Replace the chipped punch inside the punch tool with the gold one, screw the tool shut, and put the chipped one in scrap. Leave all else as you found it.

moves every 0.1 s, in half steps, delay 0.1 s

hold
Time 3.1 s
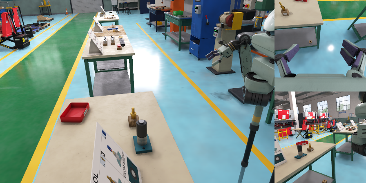C526 R619618595421561506503494600120e686667572

Re493500503
Re481504507
hold
hold
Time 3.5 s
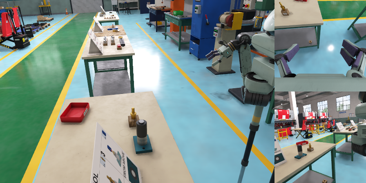C526 R619617595421561506503494600120e684667573

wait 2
B503497500
B508491500
B514484500
B520478500
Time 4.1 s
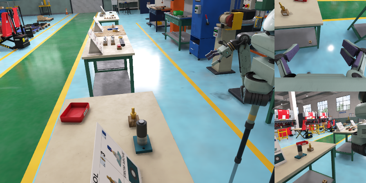C526 R617617597421561506503494600120e681667576

B526472500
B530467500
B534463500
B537460499
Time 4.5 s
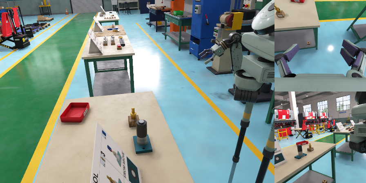C526 R606617609421561506503494600120e669667589

B539458499
B539457500
B540456500
B539457500
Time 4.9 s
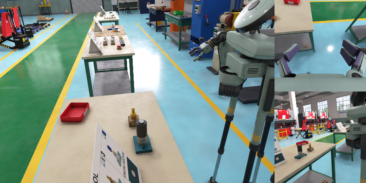C526 R590617626421561506503494600120e653667606

B537459500
B535462500
B532466500
B527471500
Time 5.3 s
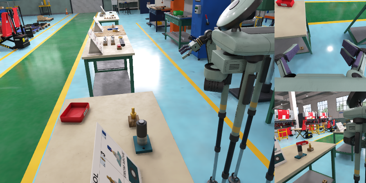C526 R575618643421561506503494600120e638667622

B521477500
B516482499
B511489499
B505495500
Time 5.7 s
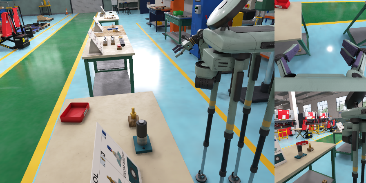C526 R567618652421561506504494600120e631667630

hold
hold
hold
hold
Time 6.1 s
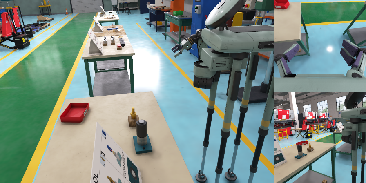C526 R566617652421561506504494600120e631667630

hold
hold
R464498484498496496500e514482502
R422498466497490493500e517462508
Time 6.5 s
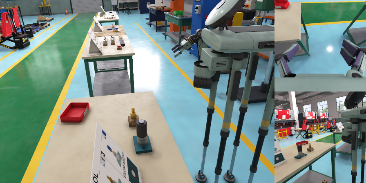C526 R564617651421562505503495600120e632666630

R387498447495486489500e510442517
R368496436495484489500e507420523
R362498423495482489500e480418532
R365496415496482491500
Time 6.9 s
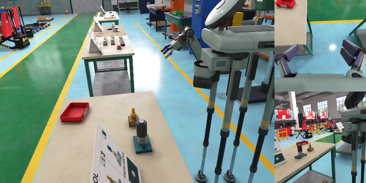C526 R539617639427568495491498600120e632651635

R374496407498482492500
R377496394498482492500
R388496385498484492500
R399496380499484494500
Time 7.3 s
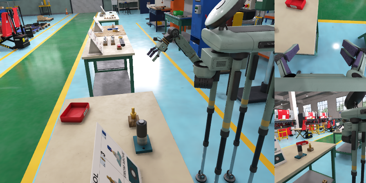C526 R514616618433573486480501598120e613639642

R409496373500484496500
R418496364501484497500
R427496355501484497500
R437496353501484497500
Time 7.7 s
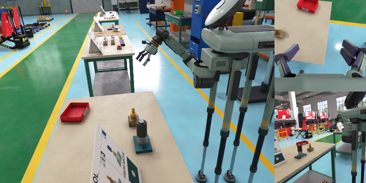C526 R497616591438576479469501595120e593627643

R450496351502484499500
R461498346502486499500
R473500340501486502500
R483500338499484503500
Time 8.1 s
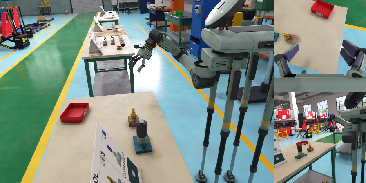C526 R489615560442577475460500592120e572614637

R496498342499484503500e406452451
R506498340499484503500e397462440
R519500343498484505500e405464434
R529500347496486506500e419456432
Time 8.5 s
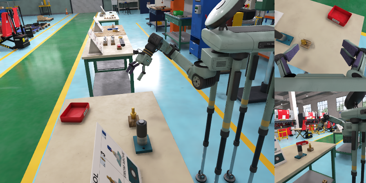C526 R490616528443576468450499587120e552604625

R543498352495486504500e430450427
R552498352495484504500e421466416
R559500357495484504500e417482409
R560500370494486505500e414502401
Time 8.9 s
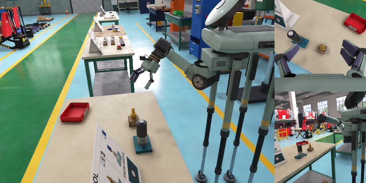C526 R500615498445574461442499582120e537596609

R559498386494488505500e430500407
R545498412495490504500e448500423
R524498453e472500456
R509500482498496501500
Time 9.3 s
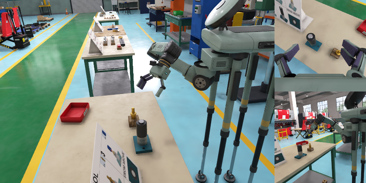C526 R509615480445571456437500578120e526596592

hold
hold
R491516482495522476460e473512457
R483532464493546448460e455514419
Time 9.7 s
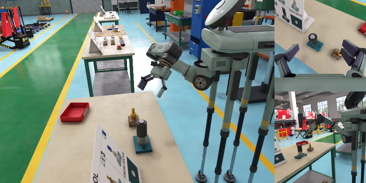C526 R509616479447573457440504580120e524597590

R475546448494566432460e457502394
R475548448498576430463
R476548445503584432500
R477548447509584438500
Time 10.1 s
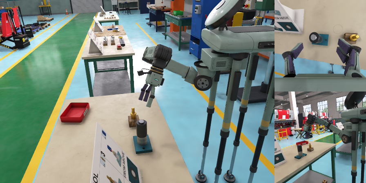C526 R504625468471593477495522597092e517597568

R476556445514588445500
R477560451519582456500
R483566464517560470500
R491572480511536481500e486540456
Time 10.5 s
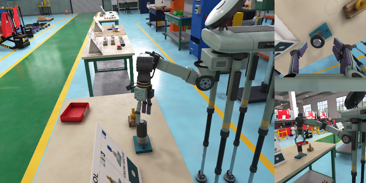C526 R500636459495600497549505587080e515597550

R497570493e485538487
R499560498502504499460e488532503
R500536500499500503460e494514507
R500514500498500501460
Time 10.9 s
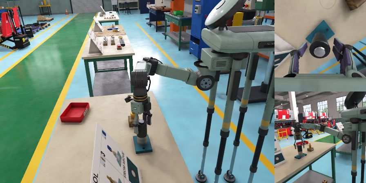C526 R499649457500600500558500582076e513604545

R498502501500500500460
R500500500500500500460
R500500500500500500460
R500500500500500500460
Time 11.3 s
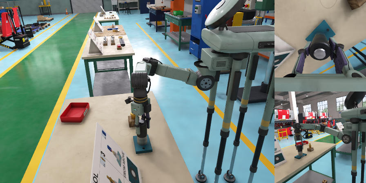C526 R499650457500600500558500581050e513604545

R501500502500500500490
R501500502500500500490
R501500502500500500490
hold
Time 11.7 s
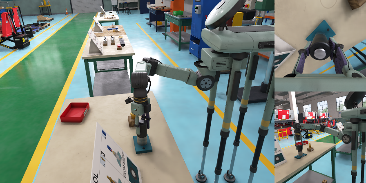C526 R499650457500600500558500581050e513604545

hold
R499496503500456500500
R498492501500412500500
R498492501500384500500
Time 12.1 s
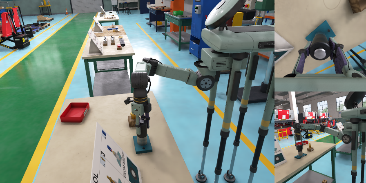C526 R499650457500600500533500594050e512606545

R498492501500376500500
R498492501500374500500
R498492501498374501500e498504496
R498492501498372501500e501494502
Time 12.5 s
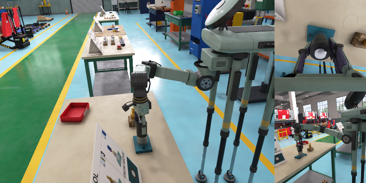C526 R499650457501600500448500586050e512609544

R498492501498374501500
R498492501498374501500
R500492500498372501500e502494499
R500492500498374501500e504488503
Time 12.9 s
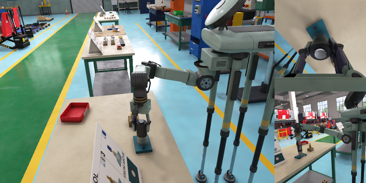C526 R499650457500600501401500513050e511609544

R500492500498374501500
R500492500500376500500e500500500
R500492500500374500500e503490501
R500492500500374500500e501496497
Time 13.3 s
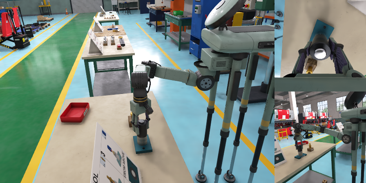C526 R499650457500600500427500431050e512608544

R500492500500370500500e498508496
R500492500500376500500e502496499
R500492500500374500500e503488501
R500492500500374500500e501498502
